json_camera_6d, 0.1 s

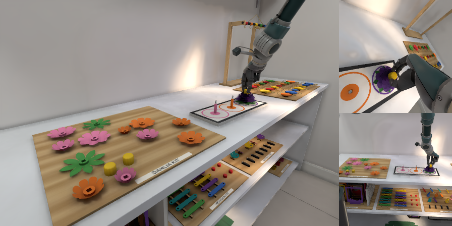R 358 -110 810, 2 94 35, 11 -35 93, 21, tips 15 28 124, 24 65 126, 6 63 125, -10 41 60, -21 41 54. Base. Camera 261, -2 -94 -35
{"arm": {"position": [0.358, -0.110, 0.810], "rotation": [-0.993, -0.021, 0.112, 0.112, -0.350, 0.930], "gripper": 0.021, "thumb": [0.015, 0.028, 0.124], "index": [0.024, 0.065, 0.126], "middle": [0.006, 0.063, 0.125], "ring": [-0.010, 0.041, 0.060], "little": [-0.021, 0.041, 0.054]}, "base": [0.000, 0.000, 0.000]}

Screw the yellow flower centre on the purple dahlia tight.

{"arm": {"position": [0.358, -0.109, 0.810], "rotation": [-0.973, -0.061, 0.222, 0.230, -0.344, 0.910], "gripper": 0.006, "thumb": [0.015, 0.034, 0.123], "index": [0.023, 0.060, 0.125], "middle": [0.006, 0.061, 0.124], "ring": [-0.010, 0.041, 0.059], "little": [-0.020, 0.040, 0.054]}, "base": [0.000, 0.000, 0.000]}
